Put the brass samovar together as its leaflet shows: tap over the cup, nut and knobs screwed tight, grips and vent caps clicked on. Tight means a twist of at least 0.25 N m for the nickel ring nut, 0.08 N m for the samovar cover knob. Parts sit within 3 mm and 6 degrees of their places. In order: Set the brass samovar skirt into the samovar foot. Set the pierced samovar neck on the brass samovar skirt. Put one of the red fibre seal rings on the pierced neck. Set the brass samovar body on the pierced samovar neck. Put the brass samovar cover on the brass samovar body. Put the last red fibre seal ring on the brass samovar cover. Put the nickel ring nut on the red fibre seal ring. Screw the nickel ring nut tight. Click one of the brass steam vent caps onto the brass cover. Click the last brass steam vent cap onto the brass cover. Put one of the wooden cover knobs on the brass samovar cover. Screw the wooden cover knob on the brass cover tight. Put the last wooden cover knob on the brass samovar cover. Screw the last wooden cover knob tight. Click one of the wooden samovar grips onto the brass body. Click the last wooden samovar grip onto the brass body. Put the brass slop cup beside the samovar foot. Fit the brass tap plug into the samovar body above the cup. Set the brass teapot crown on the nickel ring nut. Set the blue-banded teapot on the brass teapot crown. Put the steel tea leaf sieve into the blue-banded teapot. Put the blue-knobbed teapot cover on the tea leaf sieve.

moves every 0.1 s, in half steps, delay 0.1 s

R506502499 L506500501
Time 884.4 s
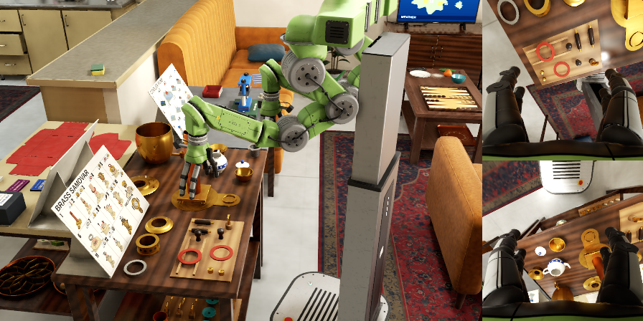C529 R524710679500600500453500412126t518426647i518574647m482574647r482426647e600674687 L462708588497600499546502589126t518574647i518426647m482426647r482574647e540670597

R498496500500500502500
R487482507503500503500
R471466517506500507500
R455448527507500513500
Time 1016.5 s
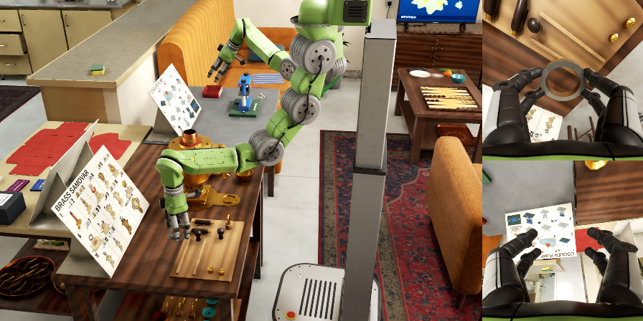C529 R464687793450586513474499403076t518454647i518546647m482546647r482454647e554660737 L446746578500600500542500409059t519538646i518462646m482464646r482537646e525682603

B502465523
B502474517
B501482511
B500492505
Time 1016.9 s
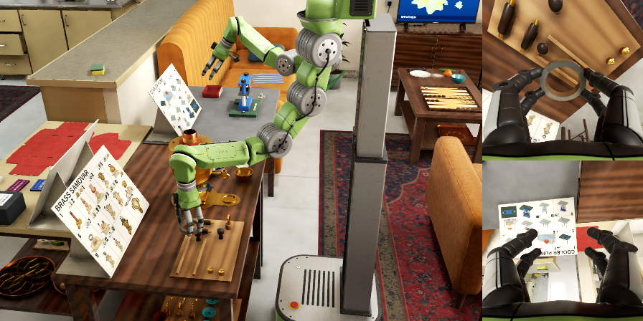C529 R458687799449586510480499402076t518454647i518546647m482546647r482454647e551660747 L453746583500600500548500412059t519538646i518462646m482464646r482537646e530682612

Li501519496m501518496r501481496
Li501519496m501518496r501481496
R505500495 Li501519496m501518496r501481496
Li501519496m501518496r501481496
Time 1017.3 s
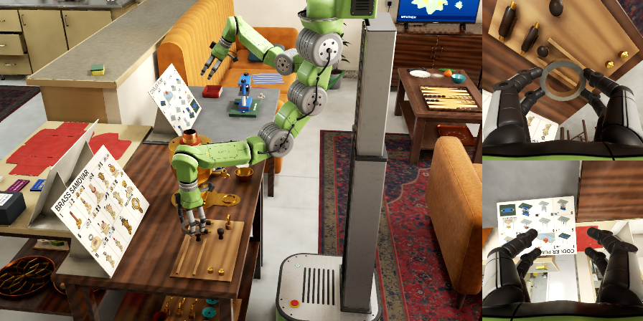C529 R457686798449586510481500402076t518454647i518546647m482546647r482454647e551660747 L454746583500600500548500412059t519538646i518463646m482464646r482537646e530682612

Li501519497m501518497r501481497
Li501519497m501518497r501481497
Li501519496m501518496r501481496
Lt499488498i501519496m501518496r501481496
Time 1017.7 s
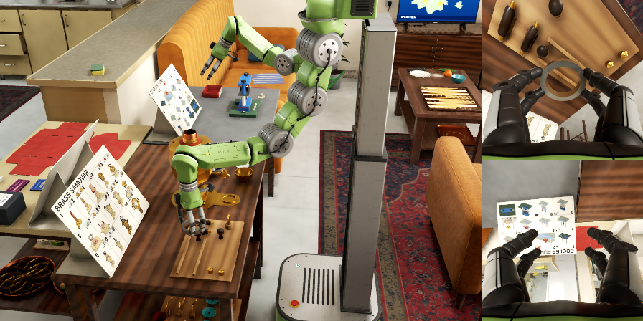C529 R457687799449586510480499402076t518454647i518546647m482546647r482454647e551660747 L454746583500600500548500412059t519538646i518462646m482464646r482537647e530682612

Li501519496m501518496r501481496
R506500497 L504498501i501519496m501518496r501481496
L504490510500492500500i502519496m501518496r502481496
L501480520500482500500i502519496m502518496r502481496
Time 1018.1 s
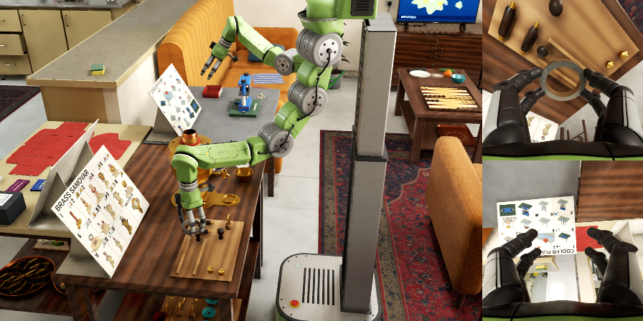C529 R457686798449586510481500402076t518454647i518546647m482546647r482454647e551660747 L454746583500600500549500413059t518538646i518463646m482464646r482537646e530682612

R506502501 L498464539500468500500i502519496m502518496r502481496
L495450556500452500500i502519496m502518496r502481496
L493436570500438500500i502519496m502518496r502481496
L493426580502428500500i502519496m502518496r502481496
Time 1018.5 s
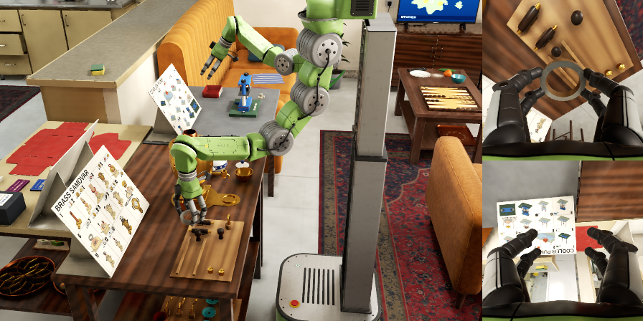C529 R457686798449586510480500402076t518454647i518546647m482546647r482454647e551660747 L452737592500600499572500430059t518538646i518463646m482464646r482537646e531680616

L492422586502422500500i502519496m502518496r502481496
L490422587502422500500i502519496m502518496r502481496
L492422586502422498500i502519496m502518496r502481496
L492420586502422498500i502519496m502518496r502481496
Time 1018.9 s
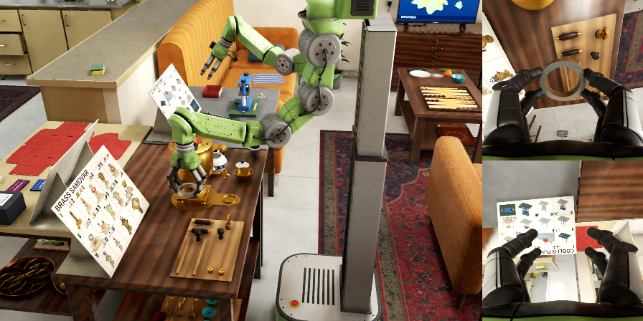C529 R457686798449586510480500402076t518454647i518546647m482546647r482454647e551660747 L449720611499600500598501481059t518538646i518463646m482464646r482537646e528673622

L492422586502422500500i502519496m502518496r502481496
L493422588502422500500i502519496m502518496r502481496
L494422588502422500500i502519496m502518496r502481496
L496424586502422500500i502519496m502518496r502481496
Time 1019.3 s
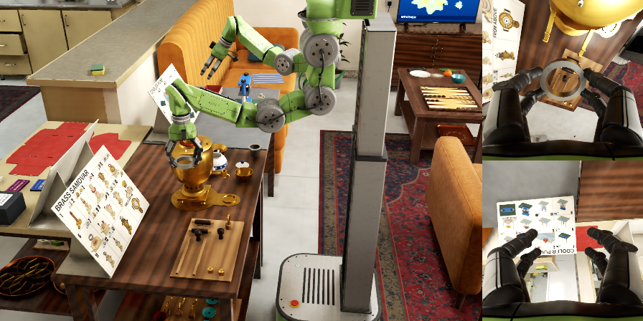C529 R457687798449586510480500402076t518454647i518546647m482546647r482454647e551660747 L445703630500600499592500539059t518538646i518463646m482464646r482537646e525660628

L500438587502424500500i502519496m502518496r502481496
L505450590500424500500i502519496m502518496r502481496
L513470591500426500500i502519496m502518496r502481496
L520488586502430500500i502519496m502518496r502481496
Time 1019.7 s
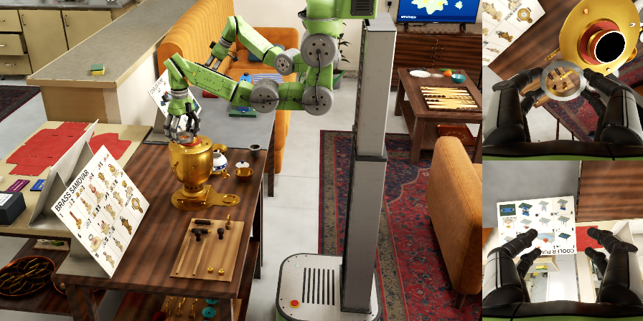C529 R457687798449586510480500402076t518454647i518546647m482546647r482454647e551660747 L444690649500600499556501583059t518538646i518463646m482464646r482537646e523647636

L522502571502442500500i502519496m502518496r502481496
L521508555502456502500i502519496m502518496r502481496
L518510537502470502500i502519496m502518496r502481496
L516508522500482500500i502519496m502518496r502481496
